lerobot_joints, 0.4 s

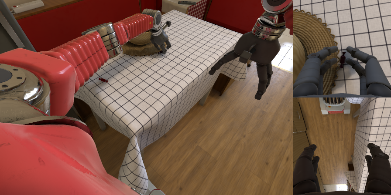R joints 83 -7 -62 66 66 -111 -24, 535 98 211, 0 0 -100, 0 100 0, 126, tips 18 -74 147, 18 74 147, -18 74 147, -18 -74 147. L joints 69 40 -55 34 -110 55 -111, 731 546 28, 48 2 -88, -12 -99 -9, 21, tips 18 18 146, 18 -19 147, -18 -21 147, -18 19 147. Torso joints 405. Camera 93 54 545, 45 45 -77, 70 -71 0
{"right_j1.pos": 82.9, "right_j2.pos": -7.0, "right_j3.pos": -61.8, "right_j4.pos": 66.4, "right_j5.pos": 66.4, "right_j6.pos": -111.5, "right_j7.pos": -24.0, "right_grip.pos": 100, "right_thumb_x.pos": 18.4, "right_thumb_y.pos": -73.8, "right_thumb_z.pos": 146.7, "right_index_x.pos": 18.4, "right_index_y.pos": 73.6, "right_index_z.pos": 146.7, "right_middle_x.pos": -18.4, "right_middle_y.pos": 73.6, "right_middle_z.pos": 146.7, "right_ring_x.pos": -18.4, "right_ring_y.pos": -73.6, "right_ring_z.pos": 146.7, "left_j1.pos": 68.8, "left_j2.pos": 40.3, "left_j3.pos": -55.5, "left_j4.pos": 33.7, "left_j5.pos": -109.9, "left_j6.pos": 54.9, "left_j7.pos": -111.1, "left_grip.pos": 16, "left_thumb_x.pos": 18.4, "left_thumb_y.pos": 18.0, "left_thumb_z.pos": 146.4, "left_index_x.pos": 18.4, "left_index_y.pos": -18.6, "left_index_z.pos": 146.6, "left_middle_x.pos": -18.4, "left_middle_y.pos": -20.7, "left_middle_z.pos": 146.8, "left_ring_x.pos": -18.4, "left_ring_y.pos": 18.6, "left_ring_z.pos": 146.6, "t1.pos": 405.0}

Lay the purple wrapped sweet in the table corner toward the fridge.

{"right_j1.pos": 82.9, "right_j2.pos": -7.0, "right_j3.pos": -61.8, "right_j4.pos": 66.5, "right_j5.pos": 66.4, "right_j6.pos": -111.5, "right_j7.pos": -23.9, "right_grip.pos": 100, "right_thumb_x.pos": 18.4, "right_thumb_y.pos": -73.8, "right_thumb_z.pos": 146.7, "right_index_x.pos": 18.4, "right_index_y.pos": 73.6, "right_index_z.pos": 146.7, "right_middle_x.pos": -18.4, "right_middle_y.pos": 73.6, "right_middle_z.pos": 146.7, "right_ring_x.pos": -18.4, "right_ring_y.pos": -73.6, "right_ring_z.pos": 146.7, "left_j1.pos": 68.7, "left_j2.pos": 40.3, "left_j3.pos": -55.4, "left_j4.pos": 33.8, "left_j5.pos": -109.8, "left_j6.pos": 54.8, "left_j7.pos": -111.1, "left_grip.pos": 0, "left_thumb_x.pos": 18.4, "left_thumb_y.pos": 2.1, "left_thumb_z.pos": 141.4, "left_index_x.pos": 18.4, "left_index_y.pos": 3.1, "left_index_z.pos": 138.5, "left_middle_x.pos": -18.4, "left_middle_y.pos": 2.2, "left_middle_z.pos": 138.8, "left_ring_x.pos": -18.4, "left_ring_y.pos": -3.2, "left_ring_z.pos": 138.8, "t1.pos": 404.9}
